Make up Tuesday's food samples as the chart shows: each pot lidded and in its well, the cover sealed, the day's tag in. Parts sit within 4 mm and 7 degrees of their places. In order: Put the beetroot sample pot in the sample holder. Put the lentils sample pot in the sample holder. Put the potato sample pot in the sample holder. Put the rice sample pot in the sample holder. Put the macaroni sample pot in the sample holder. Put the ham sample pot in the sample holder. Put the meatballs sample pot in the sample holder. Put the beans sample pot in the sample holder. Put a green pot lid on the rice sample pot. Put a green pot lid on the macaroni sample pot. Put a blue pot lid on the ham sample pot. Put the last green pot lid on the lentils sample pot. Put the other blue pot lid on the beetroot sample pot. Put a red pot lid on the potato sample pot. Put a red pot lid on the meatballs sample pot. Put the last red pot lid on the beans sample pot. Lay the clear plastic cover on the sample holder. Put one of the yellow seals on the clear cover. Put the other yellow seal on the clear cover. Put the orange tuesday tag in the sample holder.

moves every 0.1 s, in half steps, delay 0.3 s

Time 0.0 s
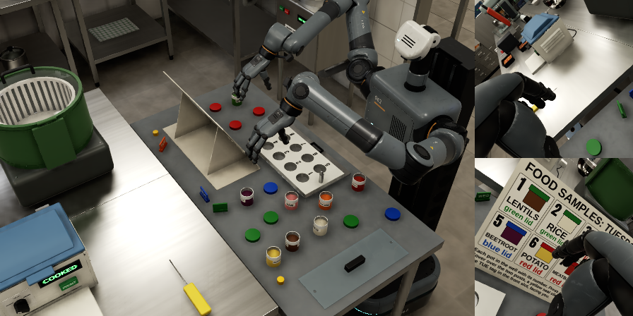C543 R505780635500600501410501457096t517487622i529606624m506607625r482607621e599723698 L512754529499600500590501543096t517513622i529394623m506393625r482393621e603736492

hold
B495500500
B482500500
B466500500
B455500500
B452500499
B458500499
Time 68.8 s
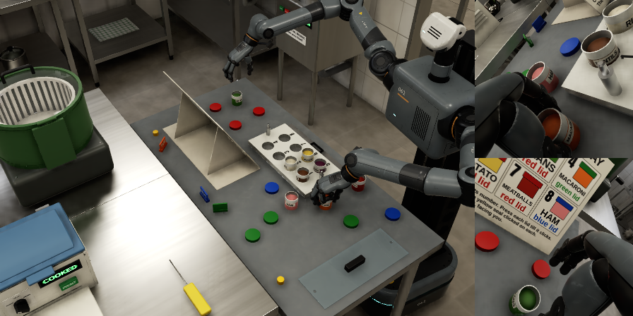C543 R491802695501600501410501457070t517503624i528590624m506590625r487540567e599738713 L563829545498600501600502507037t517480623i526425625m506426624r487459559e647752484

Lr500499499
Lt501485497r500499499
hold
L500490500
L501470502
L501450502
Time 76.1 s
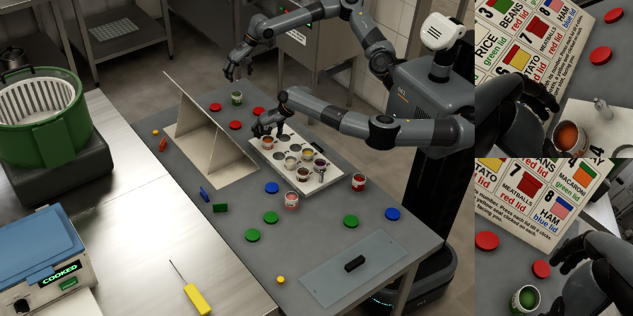C543 R492802695501600501410501457070t517503624i528590624m506590625r487540567e599738713 L517814617498600501599502489054t516489624i527418625m506418624r487460567e599756545

L523498412499496498500
L520502410499496498500
L520502410499494498500
L522502410
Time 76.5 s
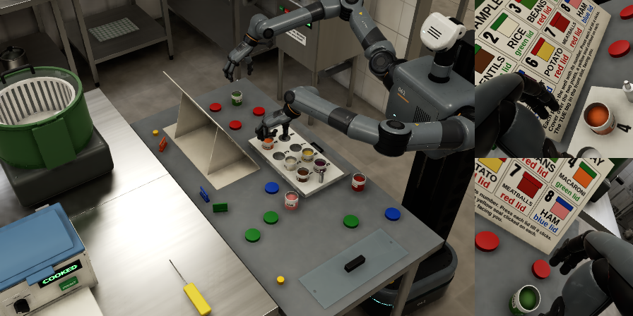C543 R492802695501600500410501457070t517503624i528590624m506590625r487540567e599738713 L521808601498600501600502492060t517492624i527415625m506415624r487460567e602750532

L522502410499496498500
L521502412499496498500
L519502413500496500500
L518502411500496500500
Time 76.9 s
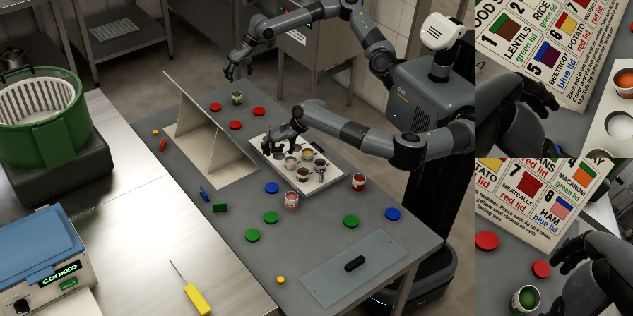C543 R491802695501600500410501457070t517503624i528590624m506590625r487540567e599738713 L526808582498600501600502495062t517492624i527414625m506414624r487460567e609749516

L520504410499494498500
L521502412
L520514418499496498500
L517534430500496500500
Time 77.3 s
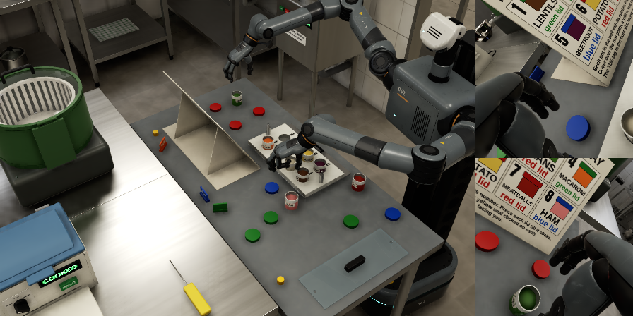C543 R491802695501600500410501457070t517503624i528590624m506590625r487540567e599738713 L530809563498600501600502498062t517492624i527414625m506414624r487460567e619749503

L513554453
L507564480
L503560495
L501546502
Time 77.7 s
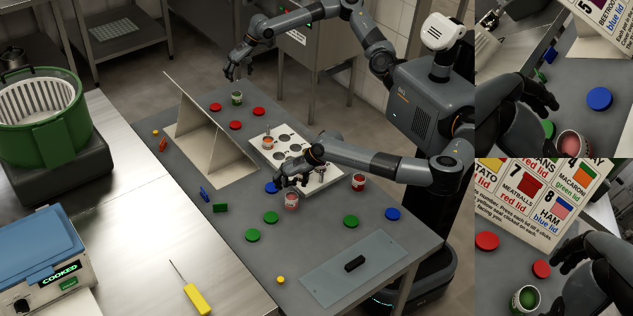C543 R492802695501600500410501457070t517503624i528590624m506590625r487540567e599738713 L534814547498600501600502501062t517492624i527414625m506414624r487460567e629751494

L499532502
L498522501
L498514501
L500510500
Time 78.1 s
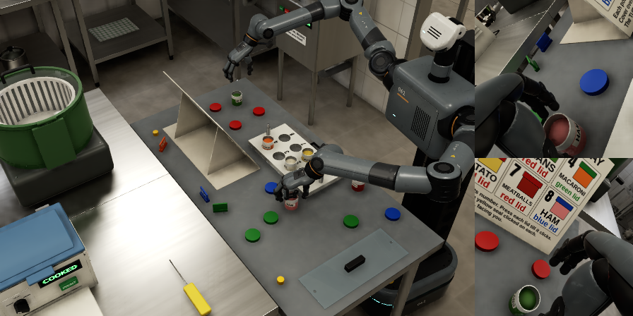C543 R491802695501600501410501457070t517503624i528590624m506590625r487540567e599738713 L534825545498600500600502501062t517493624i527414625m506414624r487460567e629756493

L500508500
hold
L500500500
hold
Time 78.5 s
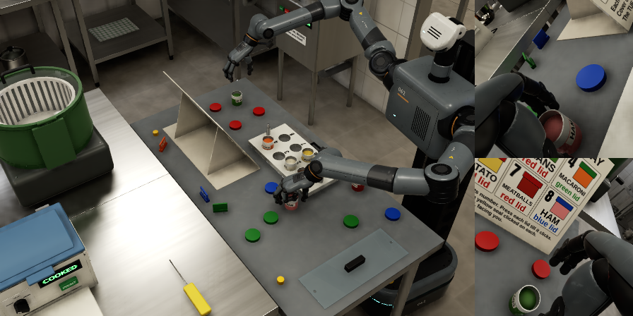C543 R491802695501600501410501457070t517503624i528590624m506590625r487540567e599738713 L534829545498600500600502501062t517493624i527414625m506414624r487460567e628758493

Lt500499500
Lt500493500i499506500m500506500
L500500500t500487500i499512500m500512500
Li499512500m500512500
Lt500497500i500501500m500501500
Lt501488498i500505499m500505499r500500498
Lt502477495i499510498m500510497r500500497
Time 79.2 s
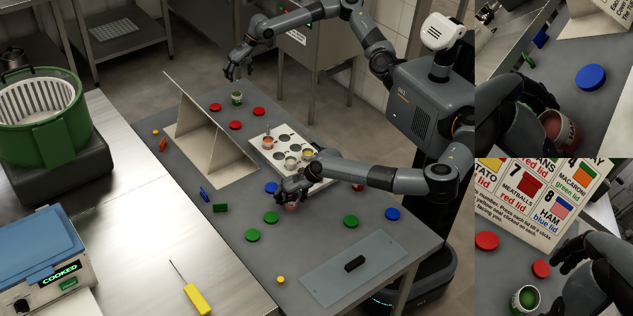C543 R492802695501600501410501457070t517503624i528590624m506590625r487540567e599738713 L534829546498600500600502501051t517487624i527420625m506419625r487460567e628758494

Lt502470492i499516497m500515496
Lr500500497
Li499516497m500515496r500500497
Lt503475493i499515497m500514496
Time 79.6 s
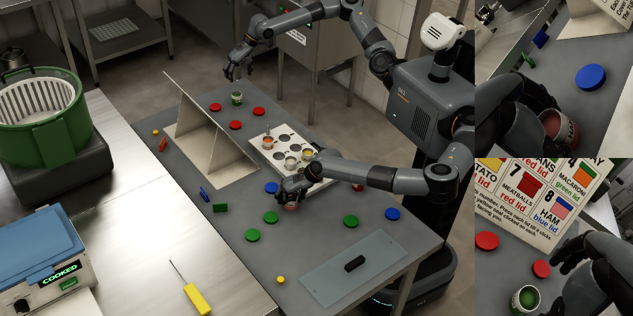C543 R492802695501600501410501457070t517503624i528590624m506590625r487540567e599738713 L534829546498600500600502501038t517479623i526424625m506425624r487460565e628758494

Lt503477494i499513498m500512497r500500497
Lt503479495i499511498m500510497
Lt503482496i499510499m500509498r500500497
Lt503484497i499509499m500508498r500499497
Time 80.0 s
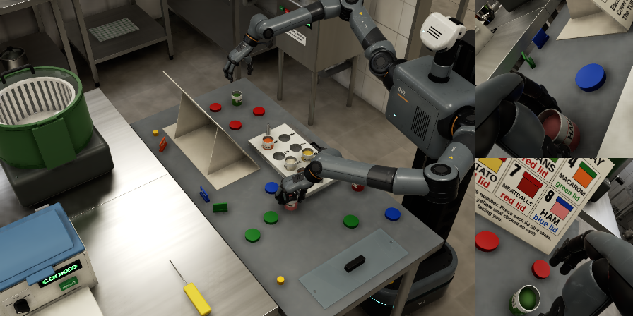C543 R491802695501600501410501457070t517503624i528590624m506590625r487540567e599738713 L534829546498600500600502501037t516479623i526426625m506426624r487460562e628758494

Lt502486497i499508498m500507498
L500488500t502487497i499508498
L499468498t501488498i499507499r500499499
L500444500t501487498r500498499
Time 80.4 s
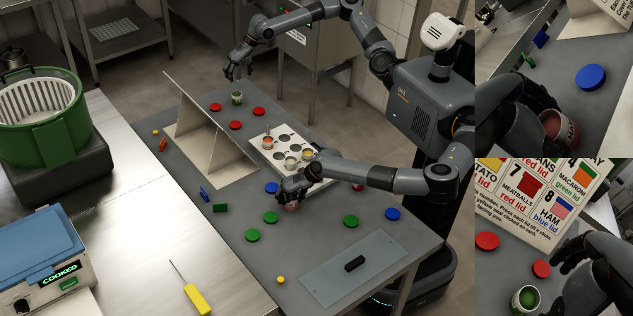C543 R492802695501600501410501457070t517503624i528590624m506590625r487540567e599738713 L534829546498600500600502501037t517479623i526425625m506426625r487459558e628758494

L501428502t501483497i499509499m500507498
L501420510m500508498
L499418521
L499438544499498498500t502484496m500507498
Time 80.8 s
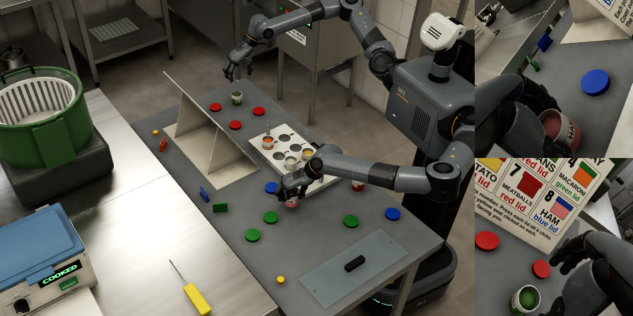C543 R491802695501600501410501457070t517503624i528590624m506590625r487540567e599738713 L534823545498600501600502501038t517480624i526425625m506426624r487458557e629755493

L498464571
L500486587500498500500t502485497i499508498
L498496589500498500500
L500500589500496500500
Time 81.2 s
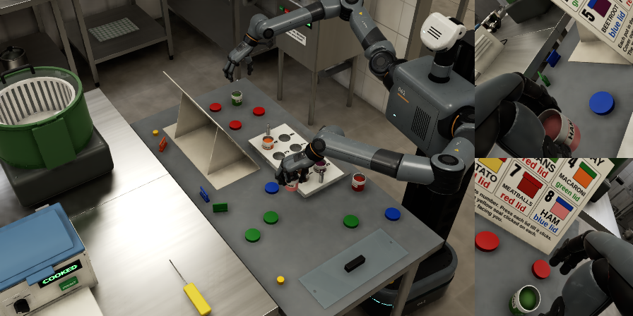C543 R492802695501600501410501457070t517503624i528590624m506590625r487540567e599738713 L534807550498600500600502502037t517480624i526426625m506426624r486457556e628749495

L500498589t502484497
L500498589501498502500t502482496i499509498m500508498
L500500589501498502500
L498500589500498500500
